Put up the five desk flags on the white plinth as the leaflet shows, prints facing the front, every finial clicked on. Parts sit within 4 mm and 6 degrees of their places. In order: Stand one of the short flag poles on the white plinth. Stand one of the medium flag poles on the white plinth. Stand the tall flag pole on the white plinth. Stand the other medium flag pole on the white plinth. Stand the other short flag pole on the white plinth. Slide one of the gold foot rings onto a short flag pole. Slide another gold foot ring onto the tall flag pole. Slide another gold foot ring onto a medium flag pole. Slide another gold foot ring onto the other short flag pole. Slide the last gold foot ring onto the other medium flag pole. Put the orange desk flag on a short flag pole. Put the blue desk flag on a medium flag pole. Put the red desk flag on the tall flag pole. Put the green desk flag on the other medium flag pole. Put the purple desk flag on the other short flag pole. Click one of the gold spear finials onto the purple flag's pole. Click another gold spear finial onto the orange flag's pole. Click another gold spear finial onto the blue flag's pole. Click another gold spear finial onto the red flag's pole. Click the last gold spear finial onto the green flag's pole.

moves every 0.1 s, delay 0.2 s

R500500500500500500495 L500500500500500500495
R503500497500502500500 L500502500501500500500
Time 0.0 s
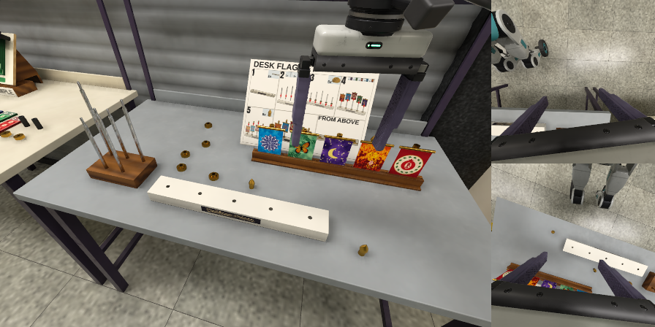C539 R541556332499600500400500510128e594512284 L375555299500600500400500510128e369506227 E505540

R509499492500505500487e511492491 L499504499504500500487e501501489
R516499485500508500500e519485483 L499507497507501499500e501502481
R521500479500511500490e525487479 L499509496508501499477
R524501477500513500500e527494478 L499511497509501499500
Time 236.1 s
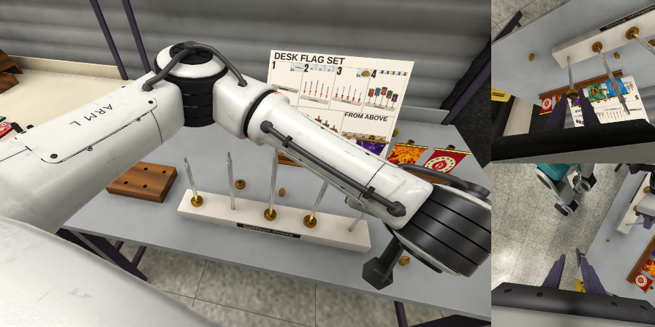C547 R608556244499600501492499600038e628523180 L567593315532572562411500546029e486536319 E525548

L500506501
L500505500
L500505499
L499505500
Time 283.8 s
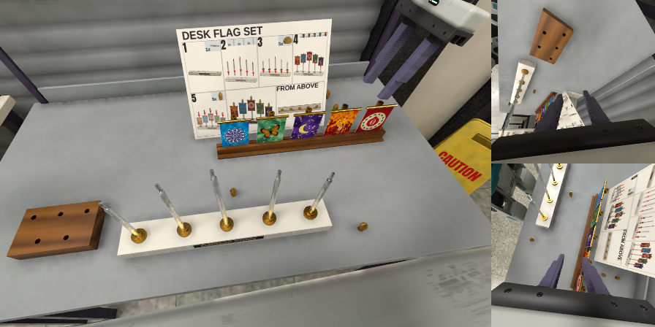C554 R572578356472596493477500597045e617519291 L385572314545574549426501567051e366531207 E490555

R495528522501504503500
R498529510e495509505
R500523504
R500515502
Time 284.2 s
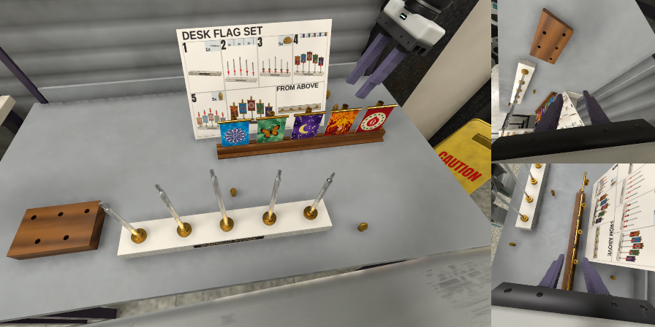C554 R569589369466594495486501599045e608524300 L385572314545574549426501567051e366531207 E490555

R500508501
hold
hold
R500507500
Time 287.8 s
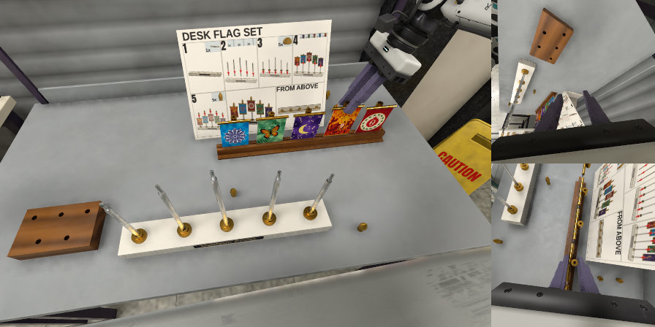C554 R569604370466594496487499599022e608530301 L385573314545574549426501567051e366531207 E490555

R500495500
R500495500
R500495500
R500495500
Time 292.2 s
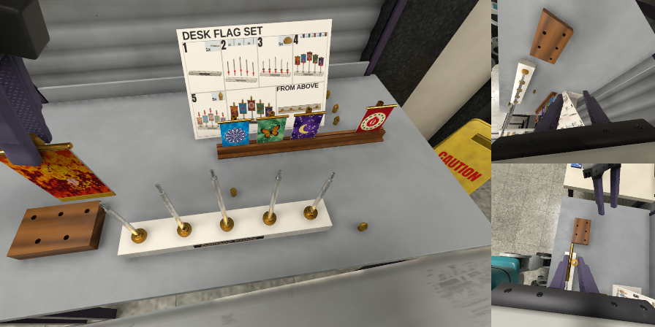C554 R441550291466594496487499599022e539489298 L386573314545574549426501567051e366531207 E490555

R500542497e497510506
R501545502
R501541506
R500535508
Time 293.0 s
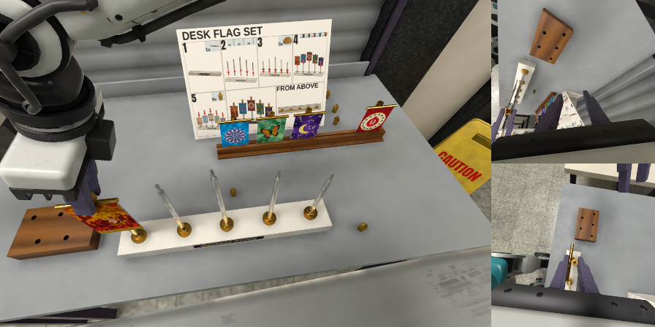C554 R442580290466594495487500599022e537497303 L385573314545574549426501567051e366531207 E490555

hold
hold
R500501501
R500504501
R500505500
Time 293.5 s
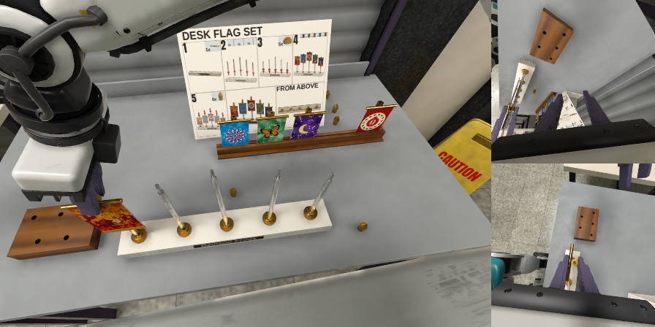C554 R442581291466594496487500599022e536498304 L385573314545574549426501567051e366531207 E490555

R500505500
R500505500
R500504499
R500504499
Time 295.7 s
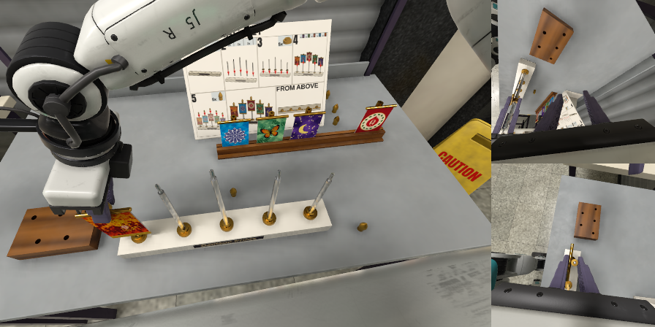C554 R442590291466594496487500599022e535502305 L385573314545574549426501567051e366531207 E490555

hold
hold
R500500500500500500524
hold
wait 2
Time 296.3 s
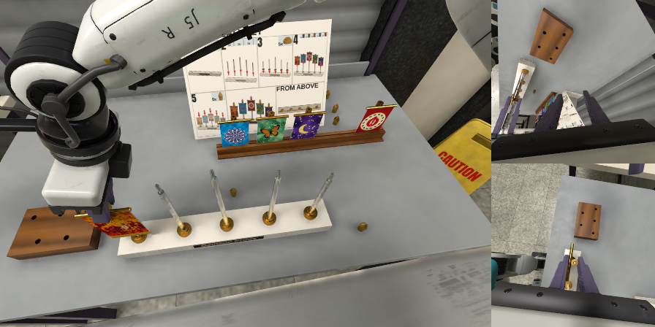C554 R441590291466594496487500599023e535502305 L385573314545574549426501567051e366531207 E490555

hold
hold
R500497500
R500492500
R500483500
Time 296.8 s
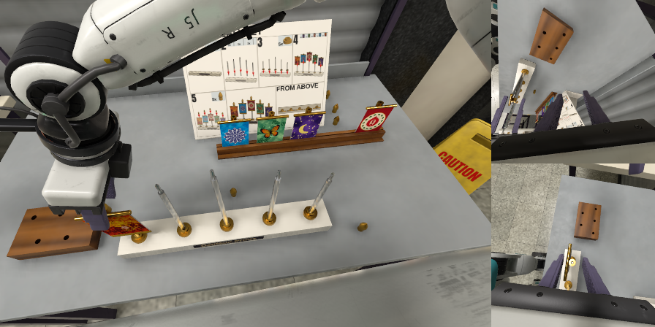C554 R441590291466594496487500599046e535502305 L385573314545574549426501567051e366531207 E490555

R500474500
R500476499
R500489499
hold
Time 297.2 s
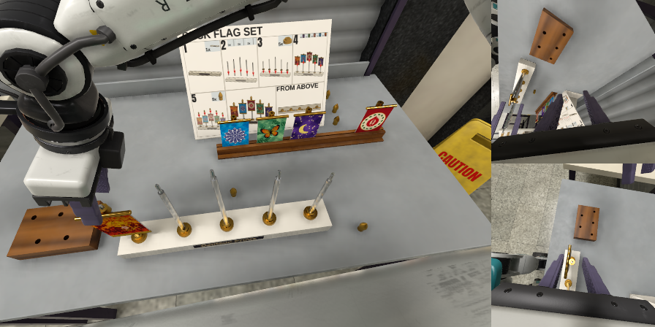C554 R441583291466594496487500599046e536499304 L385573314545574549426501567051e366531207 E490555

hold
R500500500
R501498503
R507490517
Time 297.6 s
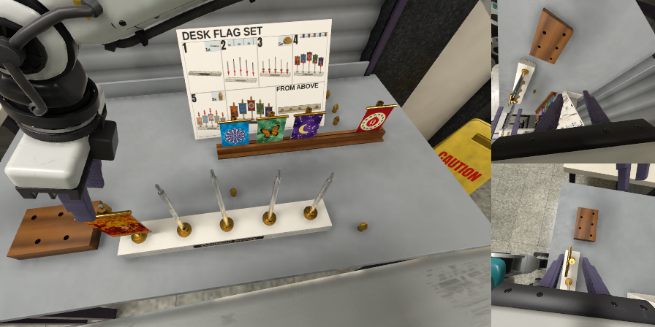C554 R441580291466594496487500599046e537498304 L385573314545574549426501567051e366531207 E490555

R514483532
R519485539
R522490538500501500500
R525497537
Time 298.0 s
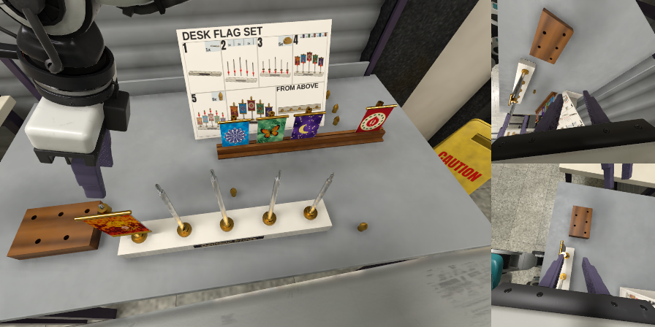C554 R446575300466594496487500599046e541499305 L385573314545574549426501567051e366531207 E490555

R528504536
R530506535
R530505534
R531504534e524506503
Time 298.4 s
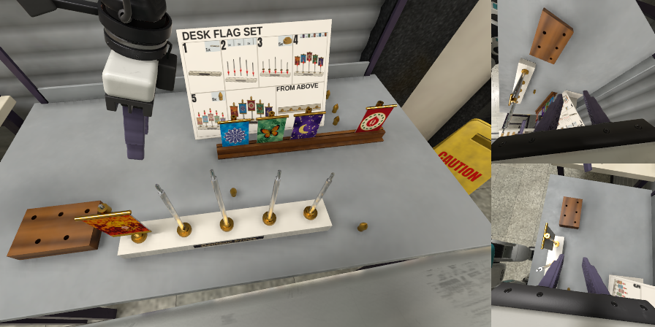C554 R457574317465594496488500599046e553502309 L385573314545574549426501567051e366531207 E490555

R531504535
R530504536
R530505535
R529504535
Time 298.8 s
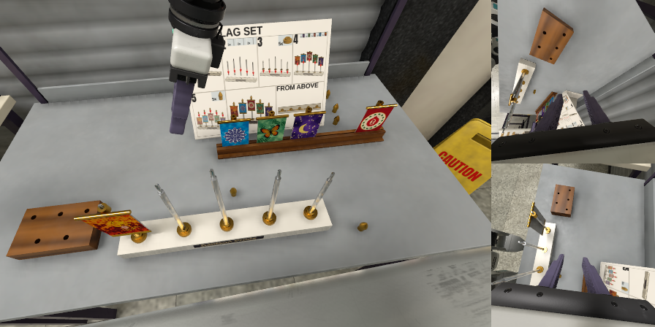C554 R471576332465594496488500599046e564505311 L385572314545574549426501567051e366531207 E490555

R528504535
R527507534
R526512534
R523522531
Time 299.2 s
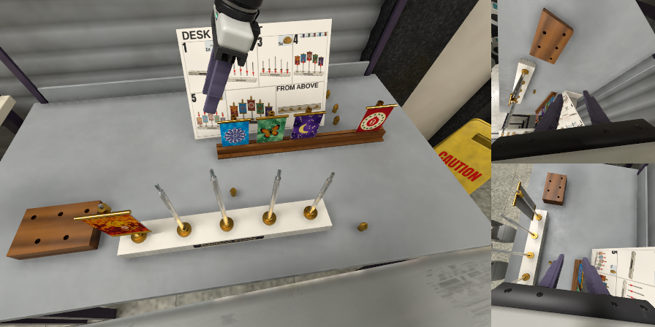C554 R484578348465594496488500599046e571511312 L385572314545574549426501567051e366531207 E490555

R519531526
R511533516
R503529506
R500521501e499506501
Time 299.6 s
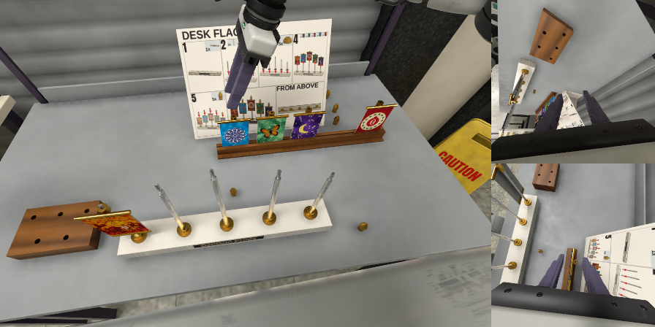C554 R494589360465594495488500599046e573518314 L385572314545574549426501567051e366531207 E490555

R500513501
R500505501
hold
R500500500
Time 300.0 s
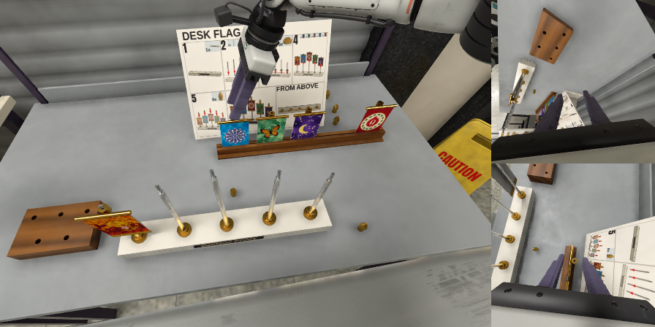C554 R494597361466594496488500599046e573523314 L385573314545574549426501567051e366531207 E490555

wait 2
R499506500
R499512500
R499516499
R499515499
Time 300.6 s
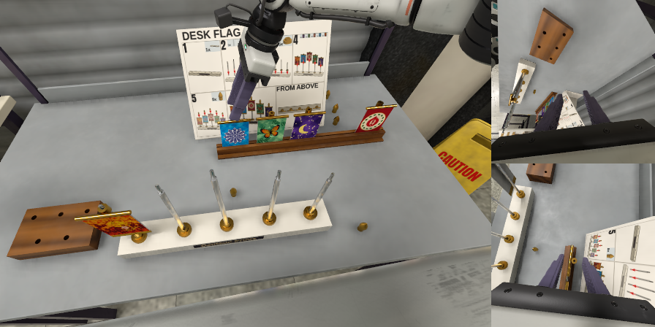C554 R494598361465594496488500599046e572523315 L385573314545574549426501567051e366531207 E490555

R498513499
R499511499
R499507500
R499504501
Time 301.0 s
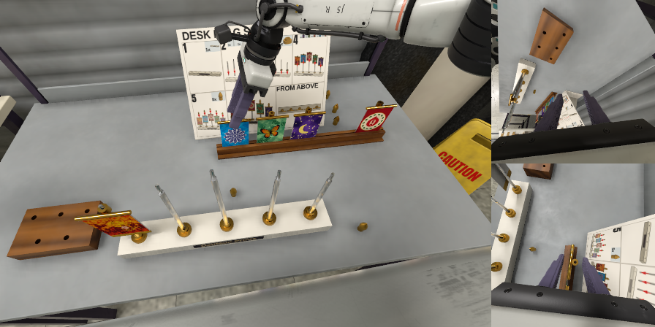C554 R493605361466594496488500599046e572527315 L385573314545574549426501567051e366531207 E490555

hold
hold
hold
R500500500500500500460
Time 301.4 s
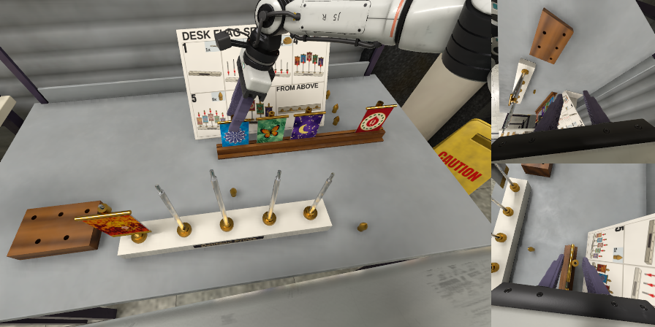C554 R493607361466594496488500599046e571528315 L385573314545574549426501567051e366531207 E490555

R500500500500500500460
R500500500500500500460
hold
hold
R500500500500500500475
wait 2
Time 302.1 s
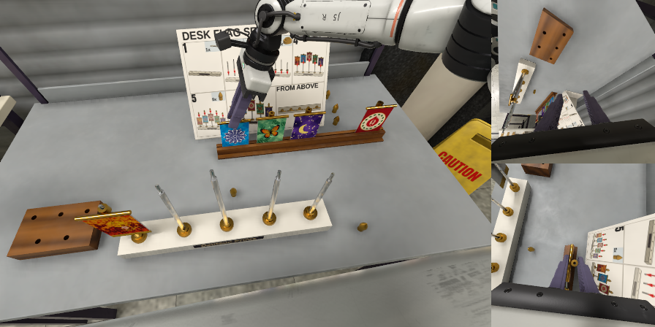C554 R493607361466594496488500599022e571528315 L385573314545574549426501567051e366531207 E490555

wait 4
R500499500
R500497500
R500495500
R500494500
R500494500
R500494500
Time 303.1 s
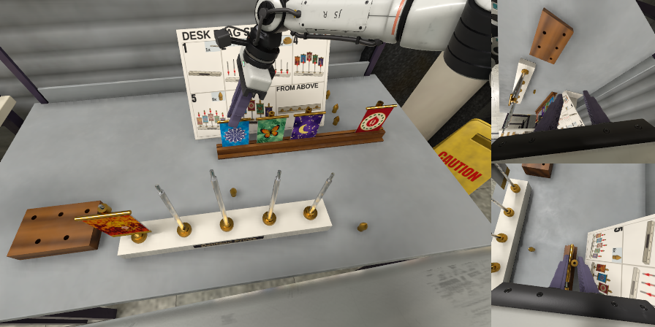C554 R493606361466594496488500599022e571527315 L385573314545574549426501567051e366531207 E490555

R500494500
R500494500
R500495500
R499495500
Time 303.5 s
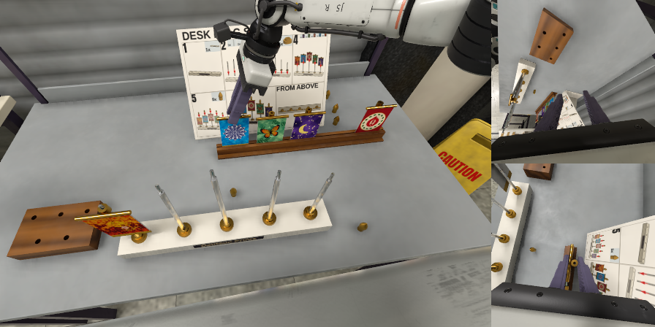C554 R493603361466594496488500599022e572526315 L385573314545574549426501567051e366531207 E490555

R499494500
R499494500
R500494500
R500494500
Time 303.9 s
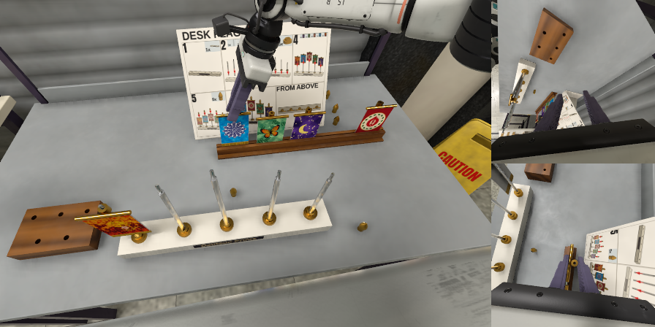C554 R493601361466594496488500599022e572525315 L385573314545574549426501567051e366531207 E490555

R500495500
R499496500
hold
R500500500
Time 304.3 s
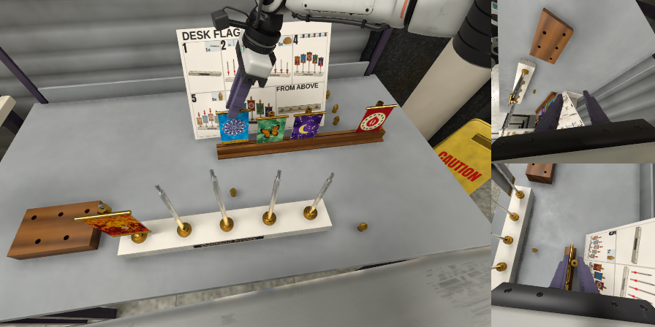C554 R493598361466594496488500599022e572524315 L385573314545574549426501567051e366531207 E490555

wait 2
R500495499
R500488499
R499477490500499500500
R497466477
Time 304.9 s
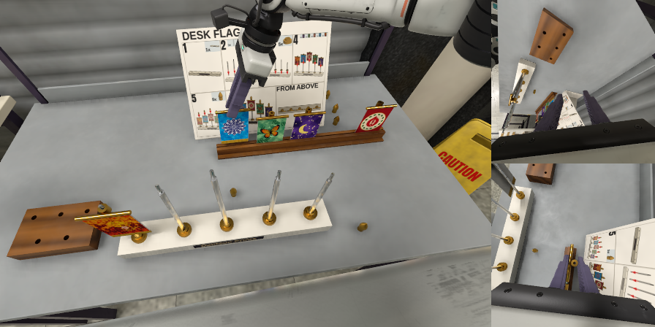C554 R493597361466594496488500599022e572523315 L385573314545574549426501567051e366531207 E490555

R493461470e511472493
R489462470
R486466469
R484468467
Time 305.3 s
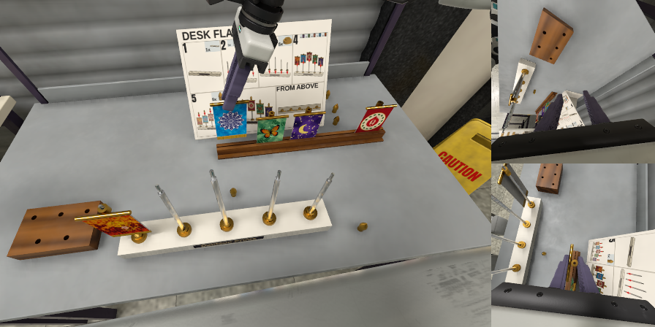C554 R491584352465594497487499599022e576515313 L385573314545574549426501567051e366531207 E490555

R482468467
R481467468
R482468468
R483467467
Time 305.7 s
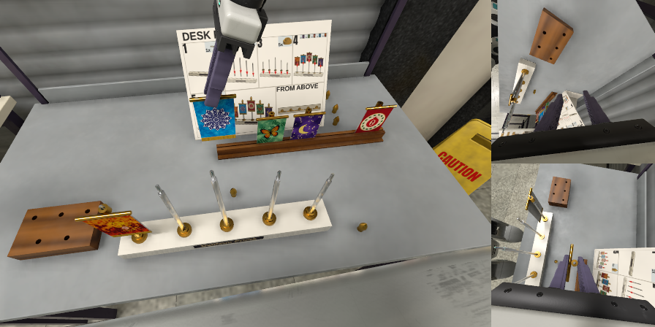C554 R484569338466594496487499599022e575505310 L385573314545574549426501567051e366531207 E490555

R484467467e491477489
R483467468
R483471465
R485476461
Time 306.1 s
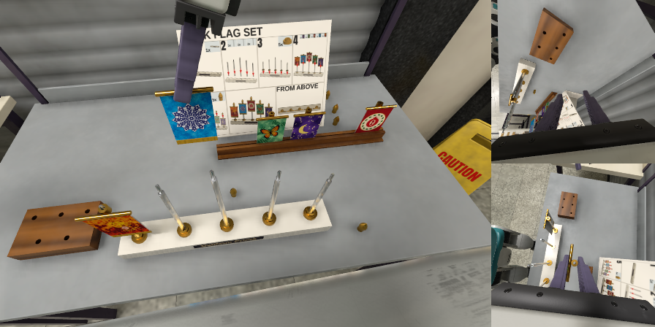C554 R476554324466594496487499599022e571495306 L385573314545574549426501567051e366531207 E490555

R486482457
R486488455
R491495459
R499502465e500489491
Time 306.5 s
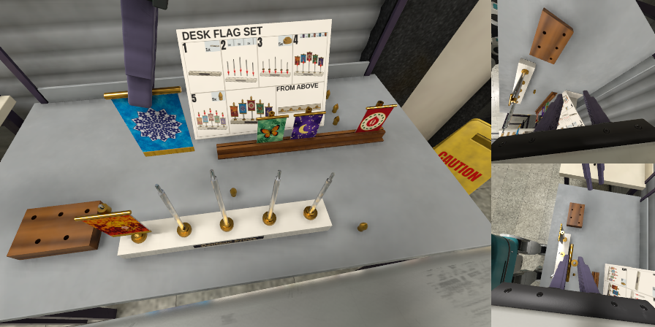C554 R469543306466594496487499599022e566487301 L385572314545574549426501567051e366531207 E490555

R502514476
R502529488
R501541496
R500546501
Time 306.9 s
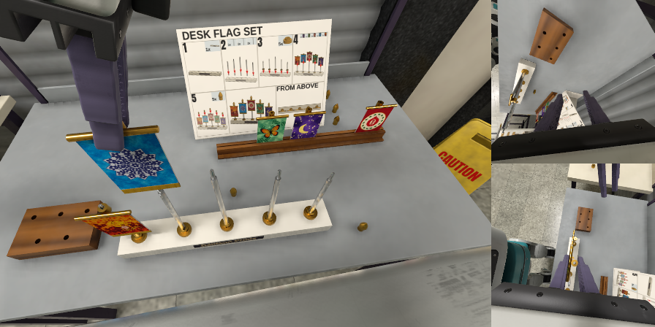C554 R467544291466594496487499599022e565482298 L385572314545574549426501567051e366531207 E490555

R500543506
R500537509e497511508
R500528510
R500520508
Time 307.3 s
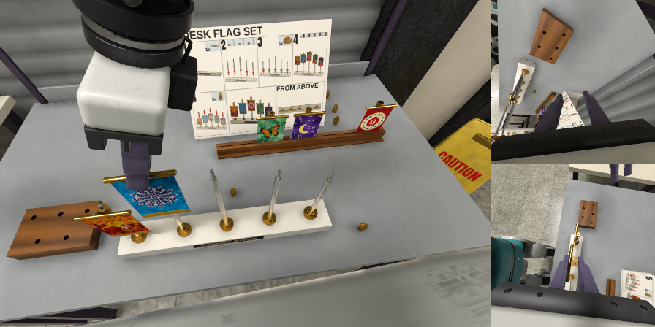C554 R467563291466594496487500599022e564488302 L385572314545574549426501567051e366531207 E490555

R500511505
R500504502
hold
hold
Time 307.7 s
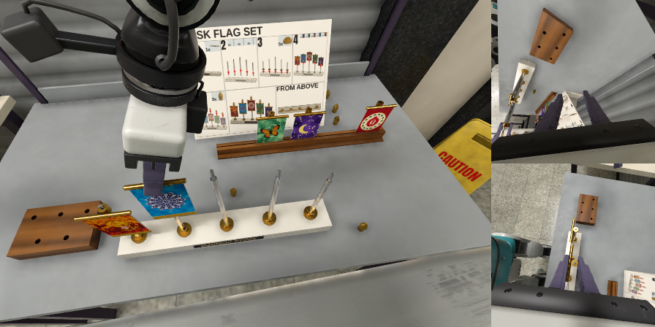C554 R467573295466594496487500599022e563492305 L385573314545574549426501567051e366531207 E490555

R498500499
R497501498
R497502498
R498502499
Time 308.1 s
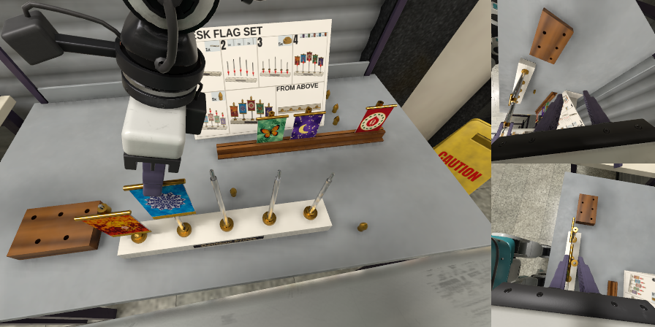C554 R467573294466594496487500599022e563492305 L385573314545574549426501567051e366531207 E490555

hold
R499500500
hold
hold
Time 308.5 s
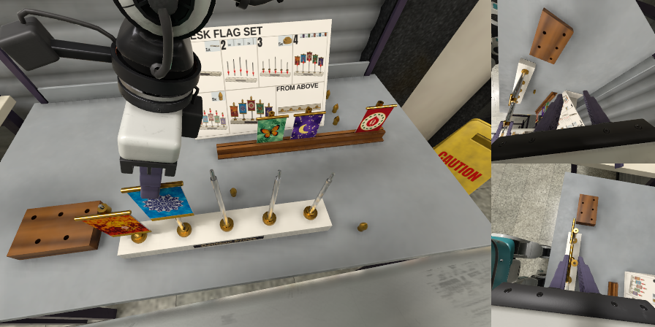C554 R466574294466594496487500599022e561492305 L385573314545574549426501567051e366531207 E490555

hold
R501501500
R501503501
R501504501
R501504500
R500504500
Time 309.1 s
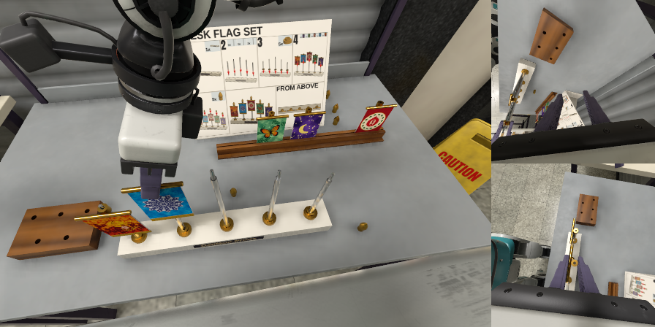C554 R466575294466594496487500599022e561492305 L385572314545574549426501567051e366531207 E490555

R499504500
R499504500
R500503499
R500503499
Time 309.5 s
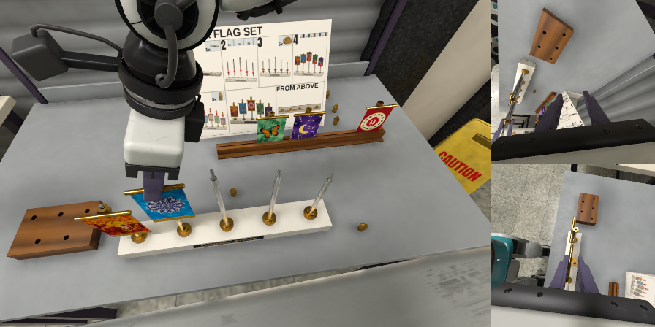C554 R466576294466594496487500599022e561493305 L385572314545574549426501567051e366531207 E490555

R499504500
R498506500
R498506500
R499505501
